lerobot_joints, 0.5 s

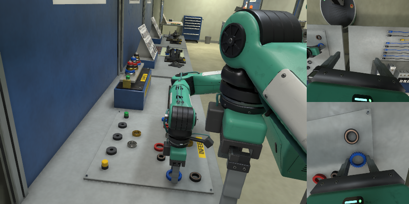R joints 75 8 -88 107 75 -94 89, 421 87 15, 0 0 -100, -16 99 1, 51. L joints 121 86 -82 133 -59 115 -125, 320 389 293, 0 -1 -100, 0 100 -1, 110. Torso joints 604. Camera 380 703 537, 19 -90 -40, -97 -24 7
{"right_j1.pos": 74.6, "right_j2.pos": 7.7, "right_j3.pos": -87.9, "right_j4.pos": 107.2, "right_j5.pos": 75.4, "right_j6.pos": -94.1, "right_j7.pos": 89.3, "right_grip.pos": 47, "left_j1.pos": 120.8, "left_j2.pos": 85.6, "left_j3.pos": -81.9, "left_j4.pos": 133.2, "left_j5.pos": -59.5, "left_j6.pos": 115.1, "left_j7.pos": -125.1, "left_grip.pos": 100, "t1.pos": 604.0}

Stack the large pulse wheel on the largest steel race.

{"right_j1.pos": 77.6, "right_j2.pos": 8.9, "right_j3.pos": -84.1, "right_j4.pos": 109.5, "right_j5.pos": 79.5, "right_j6.pos": -97.3, "right_j7.pos": 89.9, "right_grip.pos": 38, "left_j1.pos": 120.9, "left_j2.pos": 85.6, "left_j3.pos": -81.8, "left_j4.pos": 133.3, "left_j5.pos": -59.4, "left_j6.pos": 115.2, "left_j7.pos": -125.0, "left_grip.pos": 100, "t1.pos": 604.0}
